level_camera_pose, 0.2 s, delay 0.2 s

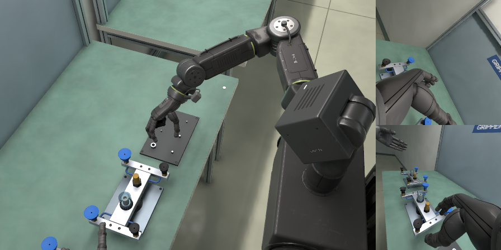R -59 937 680, 10 88 -46, -97 -2 -25, 50, tips 13 8 104, 20 71 105, 5 71 105, -9 34 55, -18 33 50. L -214 807 312, -43 6 90, 81 -41 41, 81, tips 13 10 103, 18 -89 104, 3 -89 105, -11 -90 102, -24 -88 86. Base. Camera 1942, 1 79 61, 100 -1 0
R485734420510588454403498475050t500500500i500500500m500500500r500500500l500500500 L446702328457506590581459541081t500500500i500500500m500500500r500500500l500500500 B500500500

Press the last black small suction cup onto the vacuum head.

R486725431487565425402500517050l501500499
